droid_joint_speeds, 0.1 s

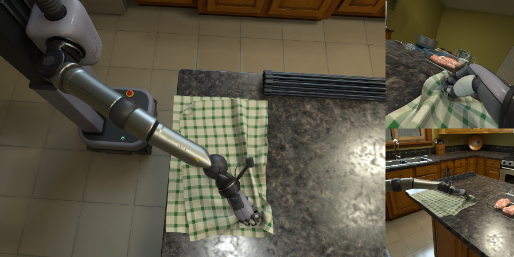R joints 104 34 17 26 -92 -26 108, 707 -556 944, 63 -21 -75, 18 -90 41, 0, tips 11 33 105, 18 39 105, 3 40 105, -11 39 102. Torso joints 661. Camera 519 -581 1767, -2 32 -95, 100 7 0

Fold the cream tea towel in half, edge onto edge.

[0.00, 0.00, 0.00, 0.00, 0.00, 0.00, 0.00, 1.00, -0.020, -0.260, 0.090, 0.011, 0.220, 0.050, 0.002, 0.141, 0.021, -0.010, 0.121, 0.010, 0.000]
